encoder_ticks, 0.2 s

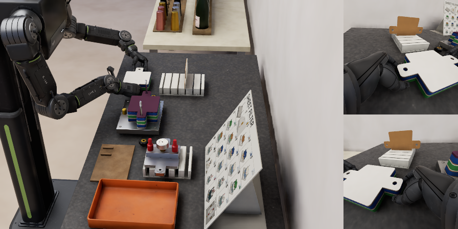R joints 7 -1 -61 82 -20 -35 90, 366 206 817, 0 70 -71, 100 0 0, 20, tips 12 16 105, 12 60 106, 5 38 52, -8 35 47, -18 35 43. L joints -18 37 15 77 103 -59 -33, 366 386 815, 0 -71 -70, -100 0 0, 20, tips 12 -16 104, 12 -59 105, 5 -38 53, -8 -35 47, -18 -35 42. Torso joints 821. Base. Camera 698 -1558 1882, -8 83 -56, 100 8 -1
2131,2036,1353,2985,1824,1648,3074,20,12,16,105,12,60,106,5,38,52,-8,35,47,-18,35,43,1844,2471,2223,2921,3219,1376,1672,20,12,-16,104,12,-59,105,5,-38,53,-8,-35,47,-18,-35,42,821,0,0,2048

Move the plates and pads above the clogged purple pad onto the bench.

2131,2034,1354,2968,1818,1661,3080,5,13,27,103,14,49,103,5,38,52,-8,35,48,-18,35,43,1851,2467,2219,2906,3217,1377,1660,5,13,-26,102,14,-49,103,5,-38,53,-8,-36,47,-18,-35,42,820,0,0,2048
